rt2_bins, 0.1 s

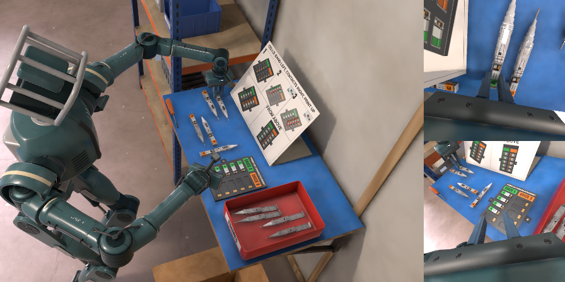R 538 72 139, 19 73 -66, 97 -26 0, 36. L 475 558 21, 0 0 -100, -88 -48 0, 16. Base. Camera 614 -767 1378, -7 61 -79, 98 18 6

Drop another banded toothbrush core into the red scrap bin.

0 128 128 128 128 128 128 173 128 127 135 128 128 128 254 128 128 128
